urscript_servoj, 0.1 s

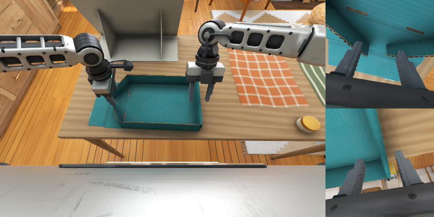R joints 73 32 -94 90 -83 90 -121, 370 -131 87, -42 1 -91, -3 -100 0, 49. L joints 75 47 -101 108 72 -73 -23, 394 187 66, 1 1 -100, -100 -4 -1, 56. Torso joints 451. Base. Head 0 63. Camera 101 0 524, 46 0 -89, 0 -100 0
servoj([1.2719, 0.5632, -1.6422, 1.5651, -1.4501, 1.5631, -2.1117]) # right
rq_move(142) # right
servoj([1.3050, 0.8127, -1.7561, 1.8823, 1.2604, -1.2812, -0.3995]) # left
rq_move(126) # left
set_torso([0.451])
set_base([0.000, 0.000, 0.0000])
set_head([0.0001, 1.1003])

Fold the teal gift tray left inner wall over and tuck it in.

servoj([1.3010, 0.5576, -1.6467, 1.6787, -1.5549, 1.4987, -1.9882]) # right
rq_move(124) # right
servoj([1.2815, 0.8052, -1.7680, 1.8656, 1.2521, -1.2548, -0.4057]) # left
rq_move(122) # left
set_torso([0.450])
set_base([0.000, 0.000, 0.0001])
set_head([0.0022, 1.0992])
